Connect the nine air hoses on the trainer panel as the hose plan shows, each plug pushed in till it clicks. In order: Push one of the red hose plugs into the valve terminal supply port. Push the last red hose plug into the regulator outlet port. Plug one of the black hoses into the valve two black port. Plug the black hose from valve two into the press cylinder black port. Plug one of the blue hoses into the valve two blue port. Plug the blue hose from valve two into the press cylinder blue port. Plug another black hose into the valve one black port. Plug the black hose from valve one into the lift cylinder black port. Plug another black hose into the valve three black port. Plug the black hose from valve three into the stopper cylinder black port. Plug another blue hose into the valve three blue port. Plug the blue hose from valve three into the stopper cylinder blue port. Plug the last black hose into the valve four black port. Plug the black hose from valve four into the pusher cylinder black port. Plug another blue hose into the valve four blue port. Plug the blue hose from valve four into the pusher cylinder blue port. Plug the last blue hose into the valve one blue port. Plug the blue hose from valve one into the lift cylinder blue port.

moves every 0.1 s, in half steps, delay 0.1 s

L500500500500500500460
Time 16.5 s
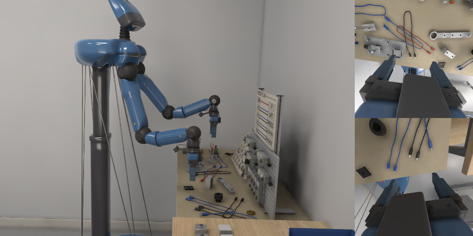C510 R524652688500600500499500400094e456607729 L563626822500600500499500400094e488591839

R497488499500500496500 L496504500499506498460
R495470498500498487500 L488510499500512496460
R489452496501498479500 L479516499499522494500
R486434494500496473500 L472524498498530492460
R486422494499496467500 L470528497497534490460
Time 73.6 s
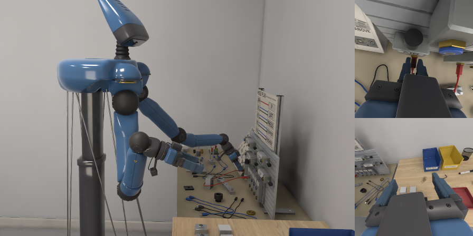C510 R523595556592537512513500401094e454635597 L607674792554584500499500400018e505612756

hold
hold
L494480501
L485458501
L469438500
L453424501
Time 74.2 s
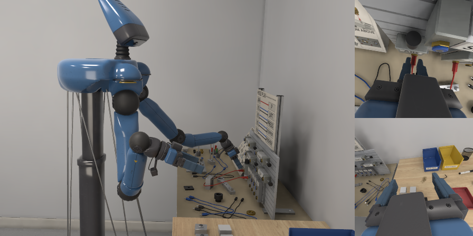C510 R523595556592537512513500401094e454635597 L605668792555584500499500400018e503615756

L445412500499500498500
L445406500500500496500
L445406502500498496500
L448412503498494496505
L452434506498484496500
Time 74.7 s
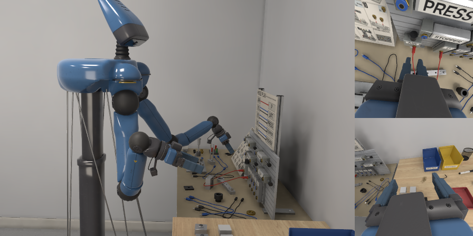C510 R523595556592537512513500401094e454635597 L589640792558582501502500400018e491623754

L459460511499472498500
L469492513500464500500
L478512513499462503500
L482520513499464503500
L483520515501464502500
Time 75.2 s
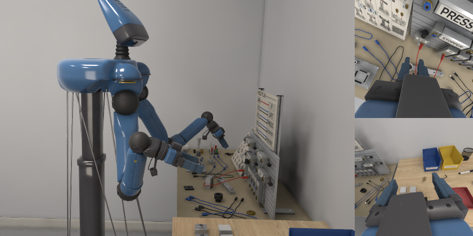C510 R523595556592537512513500401094e454635597 L581637795555582517530500405023e487626750

L480522514499462503500
L481520511498462501500
L481518511501464502500
L479518512501464502500
L479520512498462501500
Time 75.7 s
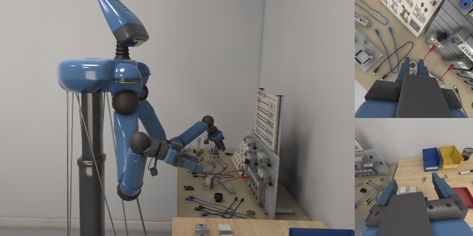C510 R523595556592537512513500401094e454635597 L575644799543583536564500423023e484629746

L479520512498462501500
L479520512499462503500
L480520510499464503500
L479520508498464501500
L478518511500462500500
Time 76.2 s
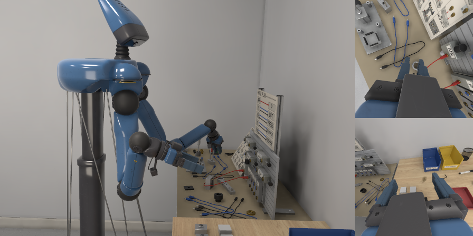C510 R523595556592537512513500401094e454635597 L570649802529584547585500448023e485629744

L478518511500462500500
L478520509498464501500
L478520509498464501500
L479518508498462501500
L479520508498462501500
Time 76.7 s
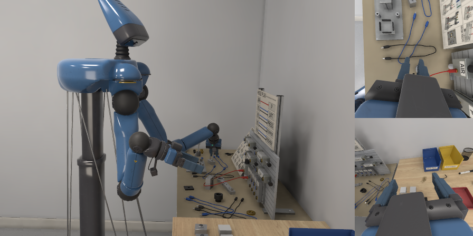C510 R523595556592537512513500401094e454635597 L564654804510584553598500481023e487628744

L478520509498464501500
L478520509498464501500
L478520506498462501500
L478518506497462499500
L478518506497464499500
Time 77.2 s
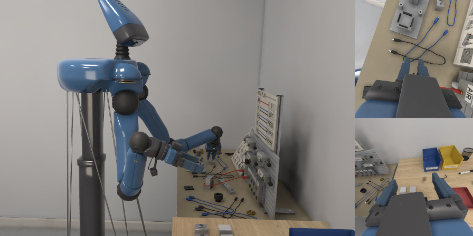C510 R523595556592537512513500401094e454635597 L557661807489585551598500521023e491625746

L478520506498464501500
L478520506500464500500
L480518505499464498500
L479520503497462499500
L480518505497462499500
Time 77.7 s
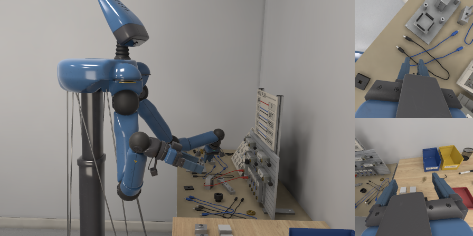C510 R523595556592537512513500401094e454635597 L552666808474586544586500551023e494623749

L480520505499464498500
L480520505499464498500
L479520503497462499500
L479518503497462499500
L482518504499464498500
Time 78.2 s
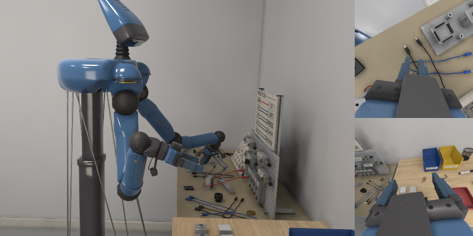C510 R523595556592537512513500401094e454635597 L547671809461587531562500578023e498619754

L482518504499464498500
L481520503499464498500
L481520503499462498500
L484518503499462498500
L484518503499464498500
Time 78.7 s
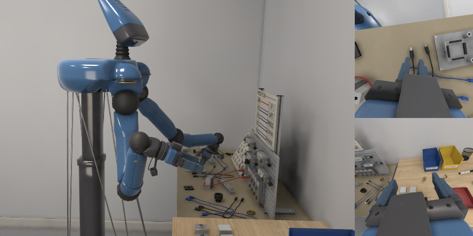C510 R523595556592537512513500401094e454635597 L541677810454588515531500595023e501614760

L484518503499466498500
L487516502500472500500
L492510502500480500500
L496504500499490498500
L498500501
